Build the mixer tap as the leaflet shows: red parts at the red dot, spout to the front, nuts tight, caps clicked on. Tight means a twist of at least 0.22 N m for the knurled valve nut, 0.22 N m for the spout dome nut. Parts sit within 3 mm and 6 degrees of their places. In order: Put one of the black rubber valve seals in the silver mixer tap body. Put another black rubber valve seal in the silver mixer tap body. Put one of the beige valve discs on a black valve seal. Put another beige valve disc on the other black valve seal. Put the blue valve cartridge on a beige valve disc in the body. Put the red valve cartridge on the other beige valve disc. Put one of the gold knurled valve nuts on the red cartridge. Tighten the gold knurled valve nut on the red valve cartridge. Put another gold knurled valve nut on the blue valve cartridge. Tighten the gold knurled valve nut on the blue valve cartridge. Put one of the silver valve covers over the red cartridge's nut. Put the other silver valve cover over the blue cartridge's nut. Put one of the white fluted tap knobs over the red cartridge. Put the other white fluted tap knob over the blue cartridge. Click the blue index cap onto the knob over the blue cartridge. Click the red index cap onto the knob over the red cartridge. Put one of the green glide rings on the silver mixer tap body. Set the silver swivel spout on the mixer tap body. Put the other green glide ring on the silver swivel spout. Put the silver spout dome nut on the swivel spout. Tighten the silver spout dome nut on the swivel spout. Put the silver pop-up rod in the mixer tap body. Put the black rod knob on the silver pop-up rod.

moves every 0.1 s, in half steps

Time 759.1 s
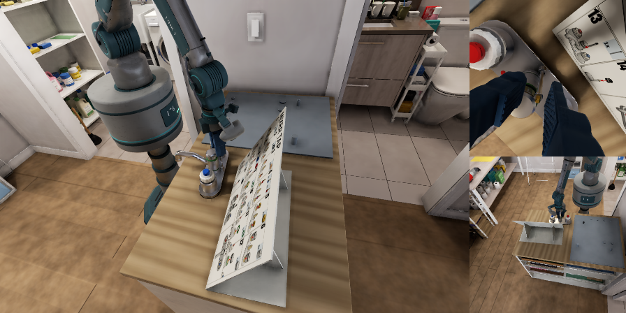C544 R476628383500600500540500408024e435488423

R498468504
R499466502
R499468502
R497472501
R497482501
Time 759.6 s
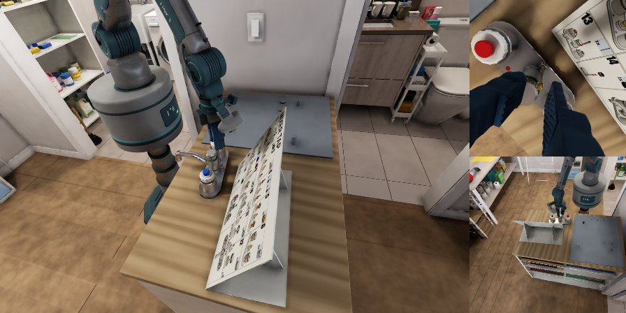C544 R476621383500600500540500408024e432484426

hold
hold
hold
R498496504
hold
R499496506
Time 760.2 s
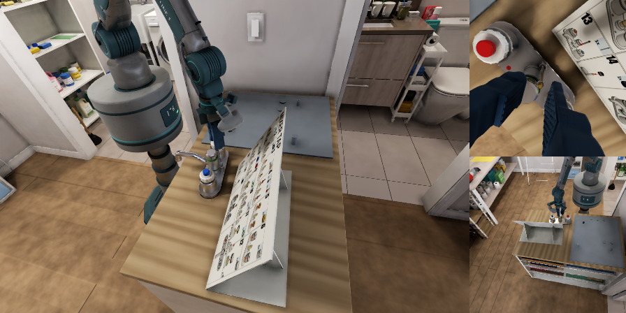C544 R476620383500600500540500408024e431483427

R499496506
R500496509
R500496511
R500496511
R498494510
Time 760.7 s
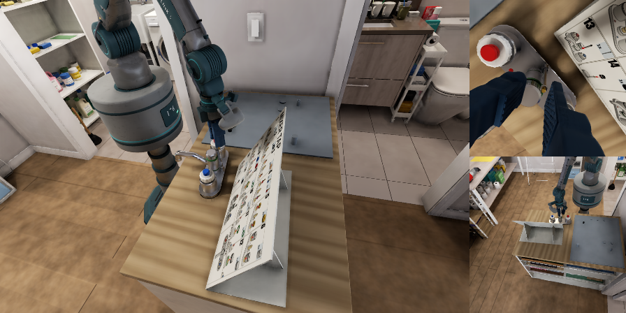C544 R476620385500600500540500408024e432483428

R499494513
R500494515
R501494518500490500500
R501494518500480500500
R500494520500472500500
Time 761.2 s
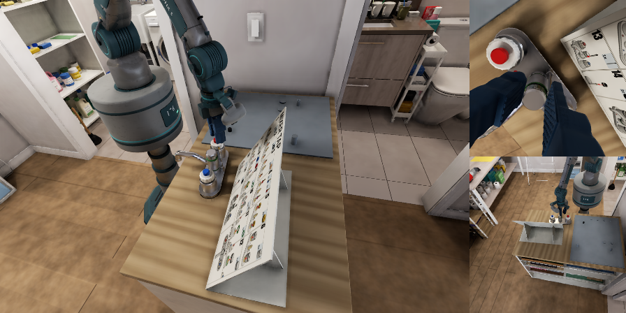C544 R476619389500600500549500413024e431481430

R499494520500466500500
R498494522500464500500
R500496524500462500500
R500498526500462500500
R501498525500462500500
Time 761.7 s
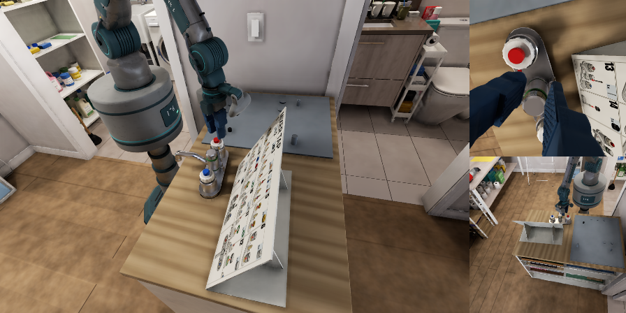C544 R477619394500600500575500434024e432480433

R499498525500464500500
R499498524500464500500
R499498526500462500500
R500498526500462500500
R500500525502464499500
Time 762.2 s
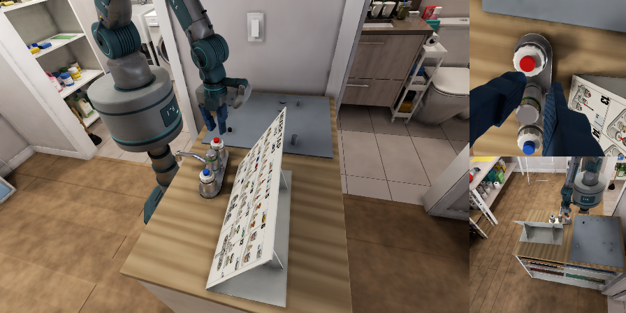C544 R477619400500600500593500463024e432478436

R500500524502464499500
R501500525500462500500
R501500527500462500500
R499500527500464500500
R497500525500464500500
